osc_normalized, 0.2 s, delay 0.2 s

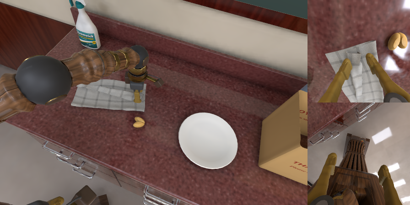R 299 19 1143, 0 -1 -100, 0 -100 1, 100. L 592 397 931, 0 0 -100, -44 -90 0, 36. Camera 443 -20 1574, 25 47 -85, 92 -39 6

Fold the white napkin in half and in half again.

[0.000, 0.000, 0.000, 0.000, 0.000, 0.000, -1.00, -0.006, -0.007, -0.063, -0.002, -0.004, -0.135, 0.42]
